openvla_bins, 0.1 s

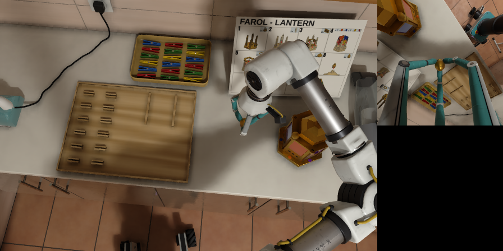R 165 -7 978, 0 37 93, -98 20 -8, 21, tips 0 -17 198, 14 7 199, -16 8 199. Base. Camera 2041, 0 -36 -93

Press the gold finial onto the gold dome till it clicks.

143 126 123 128 128 128 9 128 128 128 128 128 128 128 128 128 128 128 128
